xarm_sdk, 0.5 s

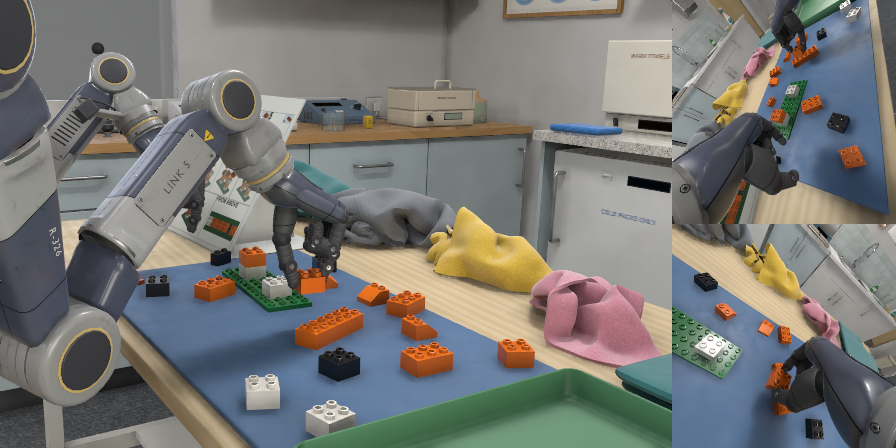R 470 -48 78, 0 0 -100, 100 -9 0, 11, tips 15 28 125, 16 63 126, 7 45 63, -10 42 56, -21 42 51. L 406 261 89, 0 0 -100, -64 77 0, 27, tips 15 -18 124, 15 -76 125, 6 -44 75, -10 -40 66, -22 -40 60. Base. Camera 44 -829 338, 50 84 -22, 86 -51 2
right.set_servo_cartesian([469.9, -48.5, 77.9, -179.8, 0.2, 85.0])
right.set_gripper_position(95)
right.move_thumb(15.2, 28.3, 124.7)
right.move_index(15.7, 63.3, 125.7)
right.move_middle(6.8, 44.8, 63.0)
right.move_ring(-9.9, 42.0, 56.2)
right.move_little(-21.4, 42.2, 51.0)
left.set_servo_cartesian([406.0, 261.2, 88.5, 180.0, 0.0, -140.1])
left.set_gripper_position(241)
left.move_thumb(14.7, -17.6, 124.4)
left.move_index(15.3, -76.1, 125.4)
left.move_middle(6.3, -43.7, 74.9)
left.move_ring(-9.7, -40.3, 66.1)
left.move_little(-21.5, -39.5, 59.7)
base.move(0.0, 0.0, 0.0)

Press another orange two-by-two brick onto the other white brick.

right.set_servo_cartesian([486.0, 48.5, 78.7, -179.9, 0.1, 85.9])
right.set_gripper_position(0)
right.move_thumb(16.2, 39.1, 121.9)
right.move_index(17.2, 52.5, 122.7)
right.move_middle(6.8, 44.9, 63.0)
right.move_ring(-9.9, 42.2, 56.1)
right.move_little(-20.9, 41.8, 51.2)
left.set_servo_cartesian([406.1, 261.6, 88.7, 180.0, 0.0, -140.1])
left.set_gripper_position(239)
left.move_thumb(14.8, -17.4, 124.4)
left.move_ring(-9.8, -40.4, 66.1)
left.move_little(-21.4, -39.5, 59.7)
base.move(-0.2, 0.1, 0.0)
